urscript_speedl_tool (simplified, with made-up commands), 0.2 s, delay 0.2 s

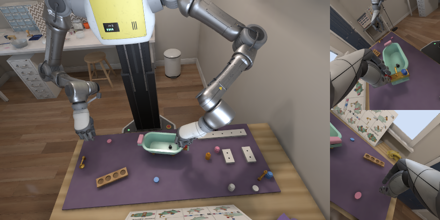R -381 659 476, 0 100 0, 15 0 -99, 2, tips 16 37 134, 17 63 135, 7 47 80, -11 44 71. L 55 646 414, -5 100 0, 100 5 6, 4, tips 16 -36 135, 26 -54 135, 7 -59 135, -11 -47 60. Base. Camera 780, -4 72 69, 100 5 0

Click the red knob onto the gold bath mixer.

right: speedl(in_tool([0.000, 0.000, 0.000, 0.00, 0.00, 0.00]), a=5)
right: rq_move(249)
right: set_thumb([0.000, 0.000, 0.000])
right: set_index([0.000, 0.000, 0.000])
right: set_middle([0.000, 0.000, 0.000])
right: set_ring([0.000, 0.000, 0.000])
left: speedl(in_tool([0.000, 0.004, 0.007, 0.00, 0.00, 0.00]), a=5)
left: rq_move(255)
left: set_thumb([0.000, 0.000, 0.000])
left: set_index([0.000, 0.000, 0.000])
left: set_middle([0.000, 0.000, 0.000])
left: set_ring([0.000, 0.000, 0.000])
set_base([0.000, 0.000, 0.00])
